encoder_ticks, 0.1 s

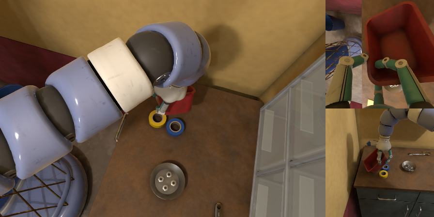R joints -28 24 -12 6 3 -34 75, 613 410 134, -18 6 -98, 91 -38 -19, 24, tips 0 -28 148, -3 -2 133, -26 9 148. Torso joints 689. Camera 659 110 731, -6 41 -91, 96 28 7
1730,2322,1908,2119,2081,1659,2900,24,0,-28,148,-3,-2,133,-26,9,148,689

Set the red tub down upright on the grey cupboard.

1773,2289,1920,2156,2157,1660,2930,27,0,-25,146,-13,-8,123,-21,12,147,689
